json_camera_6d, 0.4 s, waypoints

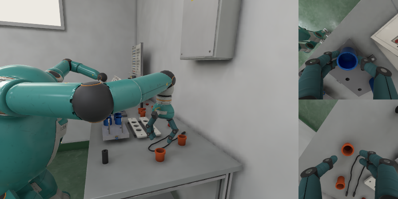R 48 155 639, -5 97 24, -89 -15 43, 54, tips 0 -36 145, 12 35 147, -12 35 147. L -357 68 1204, -4 98 19, 47 -15 87, 38, tips 0 27 145, 12 -28 147, -12 -27 146. Base. Camera 390, 2 -98 -22
{"right": {"position": [0.048, 0.155, 0.639], "rotation": [-0.453, 0.187, -0.872, -0.890, -0.154, 0.430], "gripper": 0.054, "thumb": [0.000, -0.036, 0.145], "index": [0.012, 0.035, 0.147], "middle": [-0.012, 0.035, 0.147]}, "left": {"position": [-0.357, 0.068, 1.204], "rotation": [-0.884, -0.125, 0.451, 0.466, -0.146, 0.873], "gripper": 0.038, "thumb": [0.000, 0.027, 0.145], "index": [0.012, -0.028, 0.147], "middle": [-0.012, -0.027, 0.146]}, "base": [0.000, 0.000, 0.000]}

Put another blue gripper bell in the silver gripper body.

{"right": {"position": [0.048, 0.155, 0.639], "rotation": [-0.453, 0.187, -0.872, -0.890, -0.154, 0.430], "gripper": 0.053, "thumb": [0.000, -0.036, 0.145], "index": [0.012, 0.035, 0.146], "middle": [-0.012, 0.035, 0.146]}, "left": {"position": [-0.356, 0.051, 1.200], "rotation": [-0.884, -0.125, 0.451, 0.466, -0.147, 0.873], "gripper": 0.022, "thumb": [0.000, -0.002, 0.132], "index": [0.012, -0.004, 0.139], "middle": [-0.012, -0.005, 0.139]}, "base": [0.000, 0.000, 0.000]}
